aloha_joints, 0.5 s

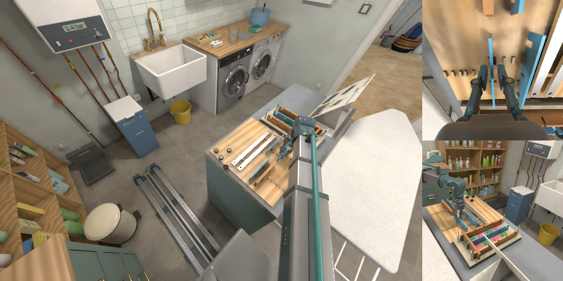R joints -27 90 96 98 0 -90 26, 635 293 891, 0 1 -100, 0 100 1, 20. Torso joints 630. Base. Camera 6 225 1613, 42 45 -79, 73 -68 0
[-0.463, 1.568, 0.096, 0.098, 0.006, -1.566, 0.462, 0.21, 0.630, 0.000, 0.000, 0.000]

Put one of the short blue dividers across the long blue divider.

[-0.463, 1.567, 0.095, 0.098, 0.006, -1.565, 0.463, 0.01, 0.630, 0.000, 0.000, 0.000]
